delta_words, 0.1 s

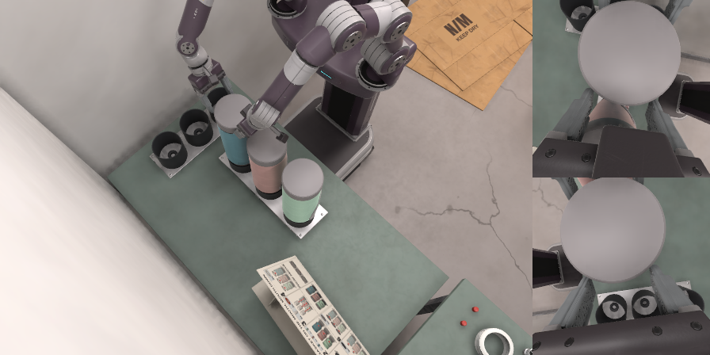R -191 1195 703, 29 91 -29, -72 0 -70, 73. L -101 1193 610, -29 91 29, 71 0 70, 72. Base. Camera 1574, -4 94 35, 100 4 0

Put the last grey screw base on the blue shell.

R right 4 down 3 near 2 tipright 1 close 1 L left 4 down 2 away 2 tipaway 0 close 1 B500500500
